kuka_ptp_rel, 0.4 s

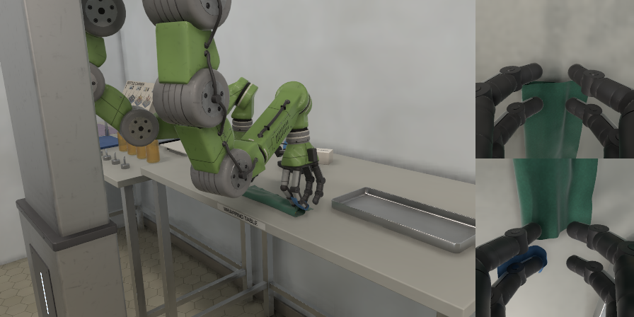R joints -15 -2 15 102 100 160 121, 428 -137 919, 0 -14 -99, 100 0 0, 22, tips 19 -19 147, 18 19 147, -18 19 146, -18 -20 147. L joints -14 -21 53 74 123 138 -40, 435 125 917, 0 7 -100, 100 0 0, 22, tips 18 19 147, 18 -19 146, -18 -19 147, -18 19 146. Torso joints 806. Base. Camera -327 -847 1321, 59 76 -27, 78 -62 -4

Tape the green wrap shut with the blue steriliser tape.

R: PTP_REL {A1 0.20, A2 1.62, A3 -3.48, A4 0.49, A5 3.98, A6 -4.31, A7 3.91}
R: GRIP(22.4)
R: SET_ring({ring_x 0.0, ring_y 0.2, ring_z -0.9})
L: PTP_REL {A1 -0.01, A2 1.16, A3 -2.26, A4 -0.12, A5 1.63, A6 -2.25, A7 1.70}
L: GRIP(22.6)
